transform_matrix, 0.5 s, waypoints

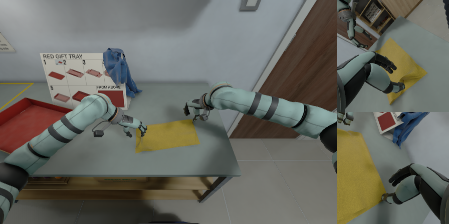R 566 -102 875, 0 0 -100, 77 63 0, 30, tips 12 18 105, 17 61 105, 4 60 105. L 486 139 844, 0 0 -100, -15 99 0, 36, tips 13 -15 104, 18 -63 106, 4 -63 105. Base. Head 0 36. Camera 178 0 1316, 68 0 -73, 0 -100 0
right matrix: -0.633 0.774 0.001 0.566 0.774 0.633 0.002 -0.102 0.001 0.002 -1.000 0.875; gripper: 0.030; thumb: 0.012 0.018 0.105; index: 0.017 0.061 0.105; middle: 0.004 0.060 0.105
left matrix: -0.989 -0.151 0.004 0.486 -0.151 0.989 -0.003 0.139 -0.004 -0.004 -1.000 0.844; gripper: 0.036; thumb: 0.013 -0.015 0.104; index: 0.018 -0.063 0.106; middle: 0.004 -0.063 0.105
base: 0.000 0.000 0.000
head: 0.001 0.629

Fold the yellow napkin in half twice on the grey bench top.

right matrix: -0.636 0.771 0.001 0.565 0.771 0.636 0.006 -0.102 0.004 0.004 -1.000 0.874; index: 0.017 0.061 0.106
left matrix: -0.983 -0.185 0.003 0.485 -0.185 0.983 -0.004 0.144 -0.003 -0.004 -1.000 0.853; gripper: 0.037; thumb: 0.013 -0.013 0.105; index: 0.018 -0.066 0.106; middle: 0.004 -0.066 0.105
head: 0.003 0.631
